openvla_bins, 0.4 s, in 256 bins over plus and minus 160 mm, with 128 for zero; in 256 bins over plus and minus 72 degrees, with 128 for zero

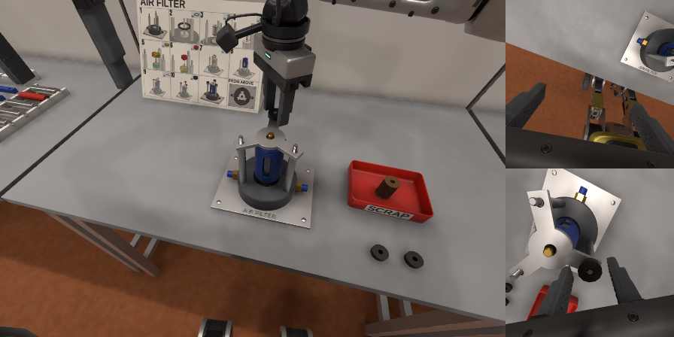R 45 -111 414, 0 64 77, -41 -70 58, 45. L -204 -106 236, 0 64 77, 100 7 -6, 110. Base. Head 5 50. Camera 427, 0 -64 -77

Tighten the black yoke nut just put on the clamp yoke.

127 128 128 128 98 92 104 128 128 128 128 128 128 255 128 128 128 128 128
